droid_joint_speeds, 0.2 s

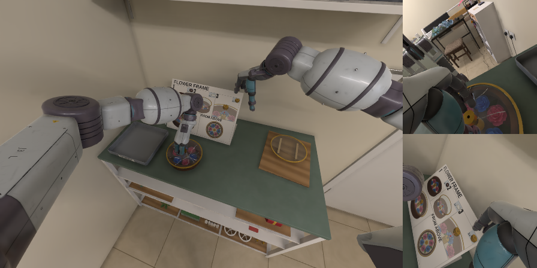R joints 74 62 -61 111 59 -68 36, 694 -296 313, 0 0 -100, 98 19 0, 83, tips 21 -14 152, 22 125 154, 8 54 93. L joints 87 10 -104 65 105 -101 -147, 636 0 68, 0 0 -100, 92 -38 0, 35, tips 21 -31 153, 34 -86 154, 9 -86 154. Torso joints 554. Base. Head -9 48. Camera 127 -12 733, 67 -11 -74, -16 -99 0

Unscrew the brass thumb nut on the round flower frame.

[0.00, -0.01, 0.00, 0.00, -0.01, -0.01, 0.00, 0.30, 0.000, 0.000, 0.000, 0.000, 0.000, 0.000, 0.000, 0.000, 0.000, 0.00, 0.00, 0.00, 0.00, 0.00, 0.00, 0.00, 0.77, 0.000, -0.026, 0.000, 0.000, 0.020, 0.000, 0.000, 0.030, 0.000, 0.000, 0.000, 0.000, 0.00, 0.00, 0.00]
